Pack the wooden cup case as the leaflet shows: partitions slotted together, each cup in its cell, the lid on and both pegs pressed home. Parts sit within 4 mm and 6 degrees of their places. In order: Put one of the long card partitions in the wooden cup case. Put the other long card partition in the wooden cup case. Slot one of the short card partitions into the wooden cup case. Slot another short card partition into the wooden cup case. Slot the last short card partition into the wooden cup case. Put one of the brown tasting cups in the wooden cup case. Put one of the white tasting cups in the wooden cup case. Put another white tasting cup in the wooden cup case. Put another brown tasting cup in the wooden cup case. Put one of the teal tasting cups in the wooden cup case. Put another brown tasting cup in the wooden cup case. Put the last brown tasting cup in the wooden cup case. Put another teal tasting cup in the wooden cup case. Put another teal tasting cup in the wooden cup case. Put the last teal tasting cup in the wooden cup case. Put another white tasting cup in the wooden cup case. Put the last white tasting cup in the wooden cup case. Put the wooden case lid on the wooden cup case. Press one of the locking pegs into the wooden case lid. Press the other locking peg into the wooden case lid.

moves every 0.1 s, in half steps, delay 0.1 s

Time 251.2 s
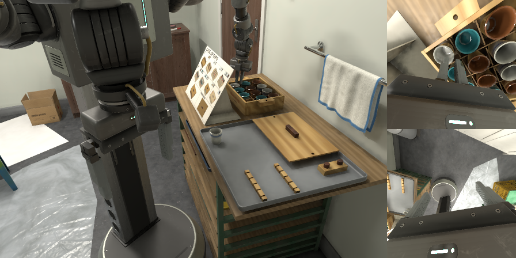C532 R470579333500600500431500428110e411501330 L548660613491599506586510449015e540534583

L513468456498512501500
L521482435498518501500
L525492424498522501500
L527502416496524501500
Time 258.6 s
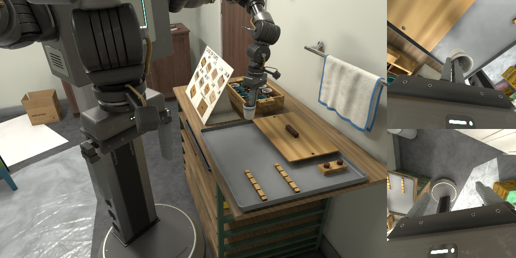C532 R470579333500600500431500428110e411501330 L551645515494600493433490427005e551542570

L578498552500490500500
L564498565501490498500
L540500576501490498500
L516500586501490498500
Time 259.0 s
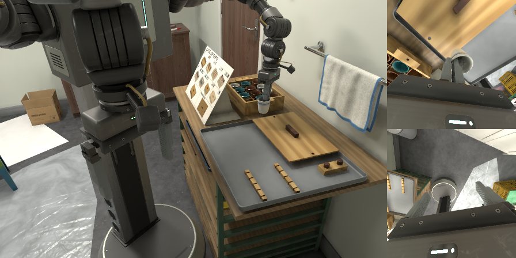C532 R470579333500600500431500428110e411501330 L567645527494600492438490422005e548538573

L497498589500492500500
L485496587500492500500
L480496582500492500500e468464530
L477498577500494500500
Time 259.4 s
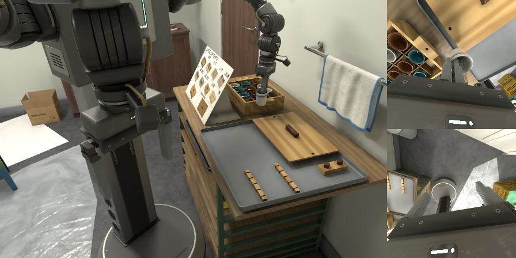C532 R470579333500600500431500428110e411501330 L566645546495600492444491418005e543529580

L478500573500496500500
L481500572500494500500
L483502564
L482504561500496500500
